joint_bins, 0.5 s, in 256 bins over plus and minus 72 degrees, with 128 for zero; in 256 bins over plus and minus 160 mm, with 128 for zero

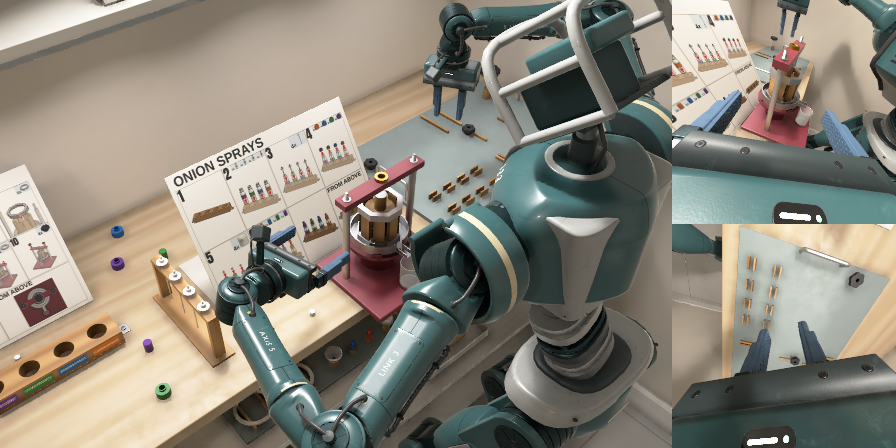R joints 111 44 -100 99 -74 92 -64, 463 -196 209, 0 0 -100, 88 48 0, 38. L joints 131 113 -134 119 -30 65 -82, 327 282 203, 25 -95 -21, -97 -25 0, 109. Torso joints 396. Base. Camera -398 806 1057, 58 -46 -67, -64 -77 -3

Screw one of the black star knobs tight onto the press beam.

120 137 122 112 120 122 79 96 128 128 128 128 128 128 128 252 127 128 128 128
